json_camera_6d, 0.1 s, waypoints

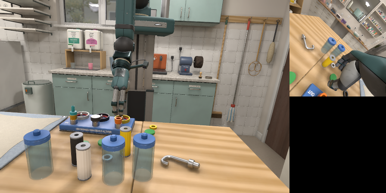R -80 41 593, -5 97 26, -8 25 -96, 49, tips 15 15 124, 21 79 125, 4 79 125. Base. Camera 325, 5 -96 -26
{"arm": {"position": [-0.080, 0.041, 0.593], "rotation": [0.996, 0.067, -0.065, -0.080, 0.252, -0.964], "gripper": 0.049, "thumb": [0.015, 0.015, 0.124], "index": [0.021, 0.079, 0.125], "middle": [0.004, 0.079, 0.125]}, "base": [0.000, 0.000, 0.000]}

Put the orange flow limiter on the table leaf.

{"arm": {"position": [-0.099, 0.053, 0.653], "rotation": [0.992, 0.076, -0.098, -0.114, 0.249, -0.962], "gripper": 0.050, "thumb": [0.016, 0.014, 0.124], "index": [0.021, 0.079, 0.125], "middle": [0.004, 0.079, 0.125]}, "base": [0.001, 0.000, -0.001]}
